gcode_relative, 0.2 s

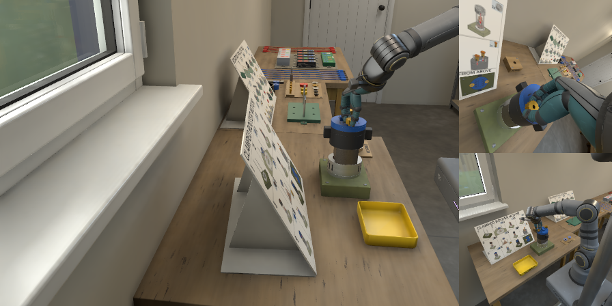R 446 41 203, 0 0 -100, 44 -90 -1, 17, tips 15 24 104, 17 54 105, 4 54 106. Base. Camera 573 1120 575, 16 -90 -40, -99 -17 -1

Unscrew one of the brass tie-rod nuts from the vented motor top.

G91 G1 X-0.6 Y0.4 Z-0.8 A0.0 B0.1 C23.7 S1.9
M100 (thumb) -1.0 -0.2 0.1
M100 (index) 0.7 -0.5 -1.0
